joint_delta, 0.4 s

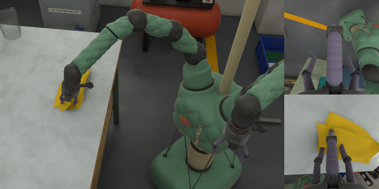R joints 13 35 12 71 -43 58 -7, 620 -423 847, 4 -29 -95, 25 -92 29, 53. L joints 3 -2 -9 119 -21 72 4, 369 302 1045, 0 0 -100, 0 -100 0, 102. Torso joints 95. Camera 1048 569 2027, -46 -50 -73, -77 64 4

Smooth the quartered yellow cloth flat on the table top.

R502554470442549574419497
